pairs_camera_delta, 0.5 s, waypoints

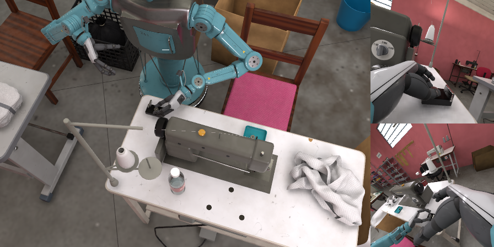R -296 -271 1443, 93 19 32, -13 97 -21, 96, tips 15 -12 123, 21 106 124, 4 106 125. L -131 -74 1602, -89 26 38, 6 -74 67, 22, tips 16 -36 125, 21 -81 126, 4 -66 125. Camera 2204, -3 -43 -90

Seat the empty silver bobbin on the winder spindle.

R: position x=+0 y=+0 z=+0 | L: position x=+0 y=+1 z=+2 rotation rx=+0.2 ry=+0.1 rz=-0.1 grip=+14 thumb thumb_x=+1 thumb_y=+11 thumb_z=-1 index index_x=+0 index_y=+0 index_z=+0 middle middle_x=+1 middle_y=-11 middle_z=+0
